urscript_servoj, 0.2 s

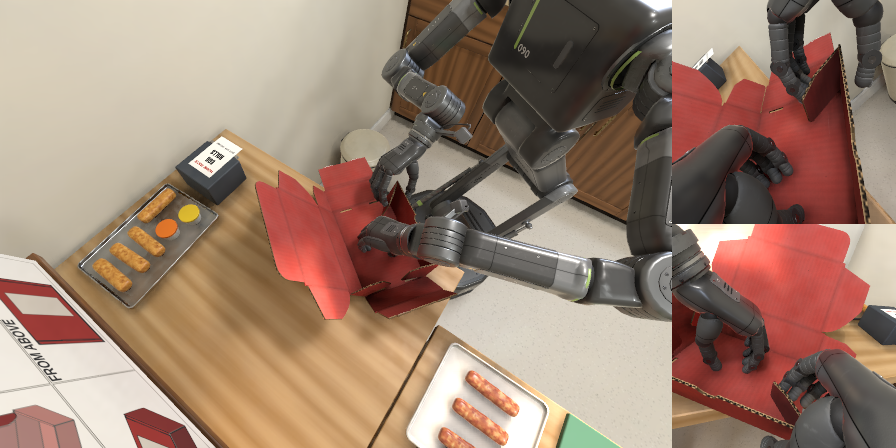R joints 40 11 -66 114 4 -83 82, 411 100 912, 13 42 -90, 99 -2 14, 46, tips 15 17 124, 21 78 125, 4 78 126, -13 78 121, -27 80 110. L joints 60 53 -70 95 88 -53 -30, 481 196 877, 1 0 -100, -45 89 0, 30, tips 15 -24 124, 21 -69 125, 4 -69 125, -12 -70 121, -27 -71 110. Torso joints 322. Base. Camera 682 444 1539, -15 -45 -88, -94 34 -1
servoj([0.6972, 0.1950, -1.1527, 1.9880, 0.0649, -1.4470, 1.4383]) # right
rq_move(132) # right
set_thumb([0.015, 0.017, 0.124]) # right
set_index([0.021, 0.078, 0.125]) # right
set_middle([0.004, 0.078, 0.126]) # right
set_ring([-0.013, 0.078, 0.121]) # right
set_little([-0.027, 0.080, 0.110]) # right
servoj([1.0545, 0.9176, -1.2252, 1.6554, 1.5435, -0.9218, -0.5194]) # left
rq_move(174) # left
set_thumb([0.015, -0.024, 0.124]) # left
set_index([0.021, -0.069, 0.125]) # left
set_middle([0.004, -0.069, 0.125]) # left
set_ring([-0.012, -0.070, 0.121]) # left
set_little([-0.027, -0.071, 0.110]) # left
set_torso([0.322])
set_base([0.000, 0.000, 0.0000])

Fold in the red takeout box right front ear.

servoj([0.6986, 0.1942, -1.1517, 1.9858, 0.0674, -1.4466, 1.4371]) # right
rq_move(133) # right
servoj([1.0329, 0.9147, -1.2310, 1.6422, 1.5456, -0.9018, -0.5401]) # left
rq_move(179) # left
set_thumb([0.015, -0.027, 0.124]) # left
set_index([0.021, -0.071, 0.126]) # left
set_base([0.000, 0.000, -0.0002])
